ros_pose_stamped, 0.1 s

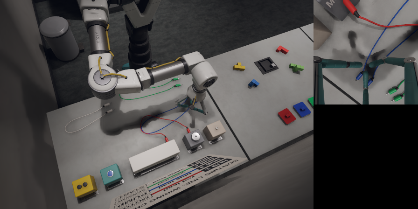R 535 32 0, 0 0 -100, -97 -23 0, 21, tips 0 -17 168, 15 9 167, -15 9 168. Base. Camera 815 -343 910, -36 23 -90, 45 89 5
pose: {position: {x: 0.5354, y: 0.0321, z: -0.0003}, orientation: {x: 0.783, y: -0.622, z: 0.000, w: 0.001}}
gripper: {position: 0.0210}
thumb: {thumb_x: 0.0000, thumb_y: -0.0168, thumb_z: 0.1675}
index: {index_x: 0.0145, index_y: 0.0085, index_z: 0.1675}
middle: {middle_x: -0.0148, middle_y: 0.0085, middle_z: 0.1677}
base: {forward: 0.0000, left: 0.0000, turn_left: 0.000}

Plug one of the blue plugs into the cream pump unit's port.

pose: {position: {x: 0.5351, y: 0.0328, z: -0.0006}, orientation: {x: 0.785, y: -0.619, z: 0.000, w: 0.000}}
gripper: {position: 0.0208}
thumb: {thumb_x: 0.0000, thumb_y: -0.0165, thumb_z: 0.1675}
index: {index_x: 0.0146, index_y: 0.0085, index_z: 0.1674}
middle: {middle_x: -0.0149, middle_y: 0.0085, middle_z: 0.1676}
base: {forward: 0.0000, left: 0.0002, turn_left: 0.000}
